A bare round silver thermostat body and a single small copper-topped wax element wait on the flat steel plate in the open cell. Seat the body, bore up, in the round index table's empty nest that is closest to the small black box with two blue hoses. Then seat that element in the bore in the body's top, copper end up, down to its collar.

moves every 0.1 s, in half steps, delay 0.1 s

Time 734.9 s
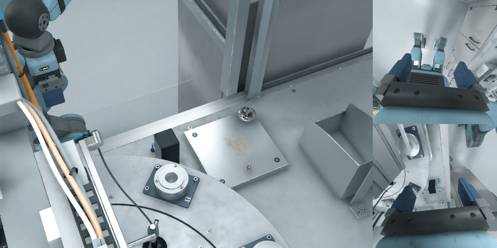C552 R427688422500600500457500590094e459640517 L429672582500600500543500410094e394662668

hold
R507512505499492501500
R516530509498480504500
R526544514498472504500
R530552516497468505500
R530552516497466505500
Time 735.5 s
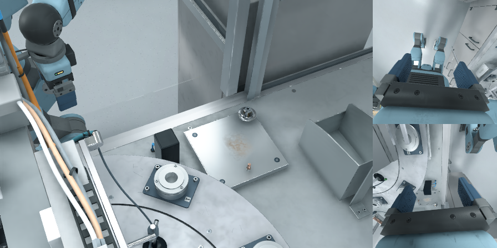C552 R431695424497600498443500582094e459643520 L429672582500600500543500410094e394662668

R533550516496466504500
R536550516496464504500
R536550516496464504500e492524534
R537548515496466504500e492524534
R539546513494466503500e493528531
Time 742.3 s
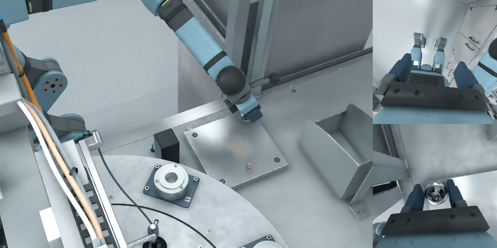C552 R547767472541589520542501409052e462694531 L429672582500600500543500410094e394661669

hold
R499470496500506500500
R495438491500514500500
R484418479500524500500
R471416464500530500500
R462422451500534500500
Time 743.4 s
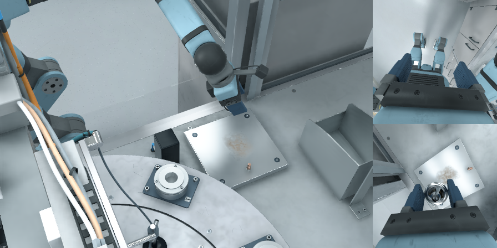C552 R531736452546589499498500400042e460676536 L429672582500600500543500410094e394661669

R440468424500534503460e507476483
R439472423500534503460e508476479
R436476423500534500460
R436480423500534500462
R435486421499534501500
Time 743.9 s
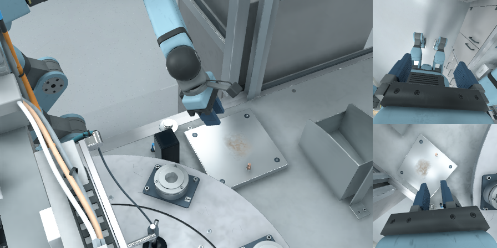C552 R516729433544589486468501405016e462672532 L429672582500600500543500410094e394662668

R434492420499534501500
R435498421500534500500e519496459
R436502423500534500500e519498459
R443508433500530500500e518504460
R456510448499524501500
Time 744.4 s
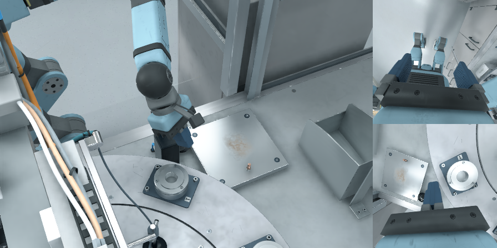C552 R496727409536589472437501422000e468671519 L429672582500600500543500410094e394662668

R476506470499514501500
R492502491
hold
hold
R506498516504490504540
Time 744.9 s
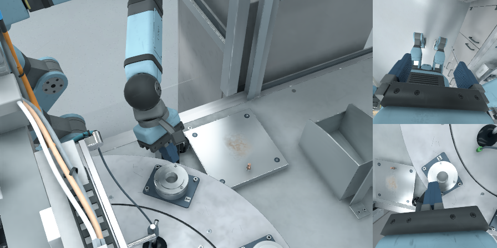C552 R492728404533589468431500428000e469672517 L429672582500600500543500410094e394662668

R510498532509480510540
R512498543511474512540
R513500547511472515540
R513506547512472516530
R513510545510472518500
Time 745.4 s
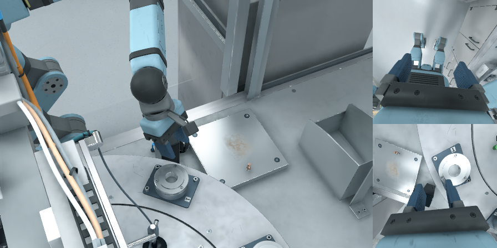C552 R494728414528594482447500415063e467669520 L429672582500600500543500410094e394662668

R513512545509470516500
R512514546508470517500
R510516544508472517500
R509518543506472519500
R510522542505470517500
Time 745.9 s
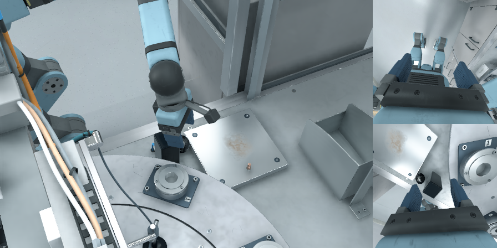C552 R497731425516599495470500405064e466670523 L429672582500600500543500410094e394662668

R510524542505470517500
R508524539503470519500
R506526537502472520500
R508528536500472518500
R507530534499470520500
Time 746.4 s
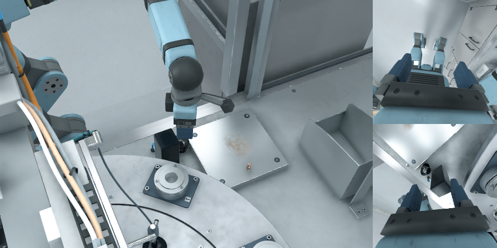C552 R500738436499600500498500400064e464675528 L429672582500600500543500410094e394662668

R504532531499470520500
R504534529498472518500
R503538524496472517500
R502538523495470518500
R502540520495470518500
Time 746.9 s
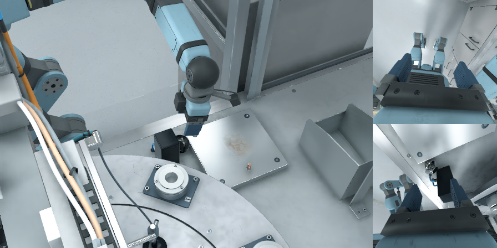C552 R501748445480598494529500404064e462685534 L429672582500600500543500410094e394662668

R501540516493472517500
R498538510492476515500
R498532507494480511500
R500518503497488505500
hold
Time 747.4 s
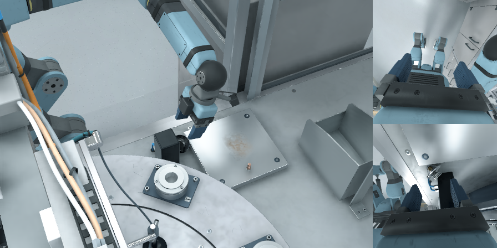C552 R501758448469594483549500413064e459693537 L429672582500600500543500410094e394662668

R499498499500500500500
hold
R500500500
hold
R497510500499502501500
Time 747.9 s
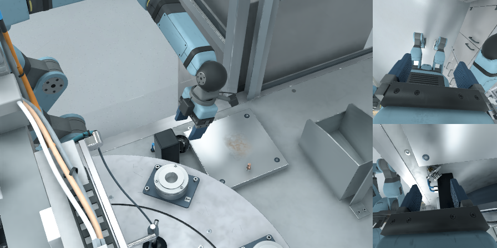C552 R501758448469593482550500414064e459694537 L429672582500600500543500410094e394662668

R490530495498504504500
R486544494497504505500
R485550492495506507500
R485548495497506505500
R485544495497506505500
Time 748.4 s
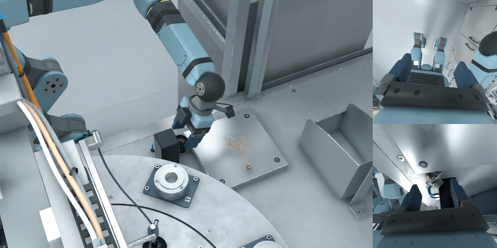C552 R497769447464591481546500411064e459701535 L429672582500600500543500410094e394662668

R488532495498504504500
R492522497498502504500
R496512498
hold
R500500500
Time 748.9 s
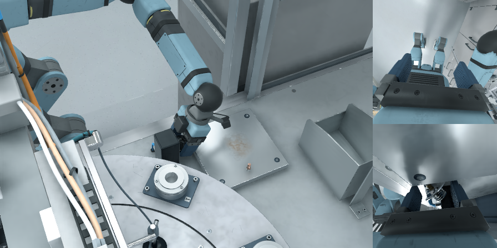C552 R495775446461590481545500410064e459705534 L429672582500600500543500410094e394662668

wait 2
R500500500500500500460
R500500500500500500460
R500500500500500500460
R500500500500500500460
R500500500500500500490
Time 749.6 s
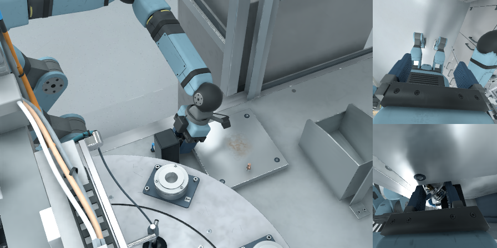C552 R495775446461590481545500410043e459705534 L429672582500600500543500410094e394662668

R500500500500500500490
R500500500500500500490
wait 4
R504472502
R510446502501500499500e507460502
R513452496506502486500e508450500
R512472489511502474500e510458493
R516482485516502470500e514458485
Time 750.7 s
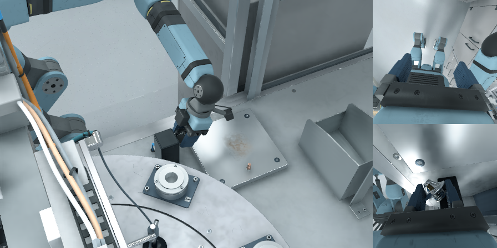C552 R498766445470594485544500410043e461696534 L429672582500600500543500410094e394662668

R518482484517502468500
R518482484516502467500
R519480485513502467500
R521480484515502468500
R524480484515504468500
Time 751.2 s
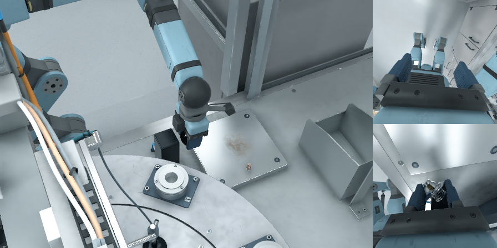C552 R502761441497600499542500409043e464687530 L429672582500600500543500410094e394662668

R527482482515506468500
R529482482515506468500
R532482482513506467500
R535484482513506467500
R539486484512508468500
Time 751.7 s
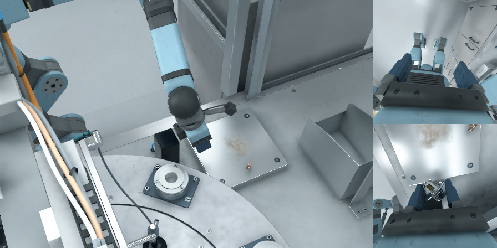C552 R511756436528595511538500407043e468677521 L429672582500600500543500410094e394662668

R545490484512510468500
R549494489512512468500
R551500492510514469500e507488472
R553508496507516469500e505494479
R556514503507518469500e505504485
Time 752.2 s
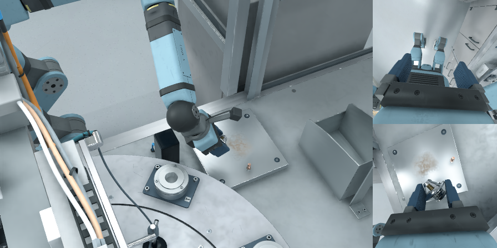C552 R524755433556581516527500404043e471672511 L429672582500600500543500410094e394662668

R556520512506520471500
R553526520504524475500
R547532528503528479500
R539534535501530483500
R529532536499528490500e488516538
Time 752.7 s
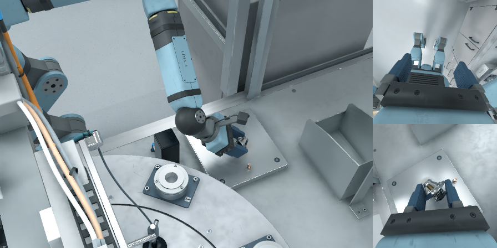C552 R539763439577564502502501400043e470678515 L429672582500600500543500410094e394662668

R520526531499522496500
R509514519500512497500
hold
hold
hold
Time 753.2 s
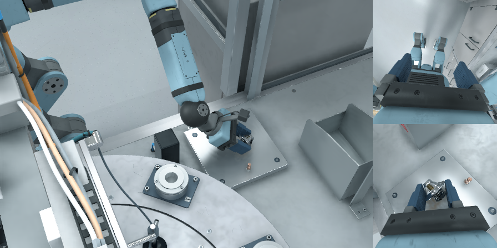C552 R542766443579562494492501400043e469680519 L429672582500600500543500410094e394662668

R501506501499500496500
R501510501498500491500
R500510500499500493500
R500508500
R500504500500500497500
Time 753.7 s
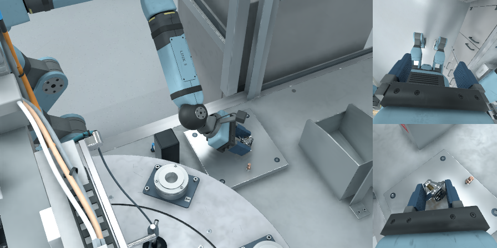C552 R542768443581558493492500400043e468683520 L429672582500600500543500410094e394662668

R500500500
hold
hold
R500500500500500500521
hold
hold
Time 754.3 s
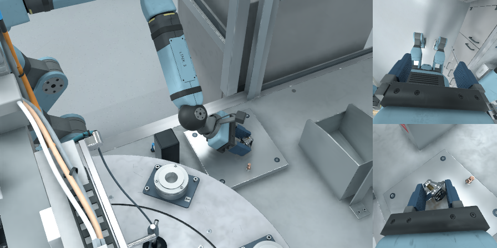C552 R542768443582557493492500400052e468684520 L429672582500600500543500410094e394662668

hold
hold
hold
hold
hold
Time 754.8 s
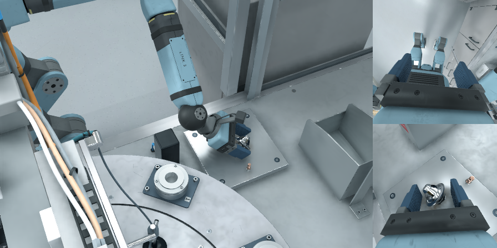C552 R542768443582557493492500400064e468684520 L429672582500600500543500410094e394662668

R499466499500500500508e499468501
R500438500500500503500e496440504
R500448506501498516500
R500478508503496530500
R503492506502492536500
